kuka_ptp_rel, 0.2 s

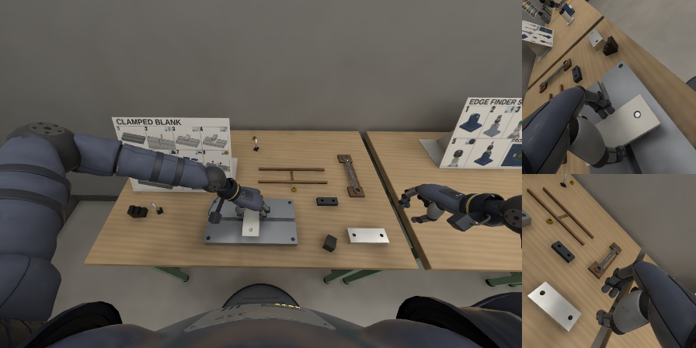R joints -40 48 44 128 66 -69 -4, 349 -431 190, 0 1 -100, 98 17 0, 27, tips 15 26 125, 24 68 125, 7 68 125, -10 40 66, -21 39 59. L joints 84 30 -124 105 92 -22 -26, 399 26 66, -1 2 -100, 4 100 2, 52, tips 15 -11 124, 24 -78 125, 7 -78 125, -10 -42 56, -22 -42 51. Torso joints 841. Base. Camera 124 -1 683, 59 -1 -80, -1 -100 0

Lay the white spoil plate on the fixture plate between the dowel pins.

R: GRIP(27.1)
L: PTP_REL {A1 -0.66, A2 -0.17, A3 -0.03, A4 -0.59, A5 -0.11, A6 0.25, A7 -0.38}
L: GRIP(37.0)
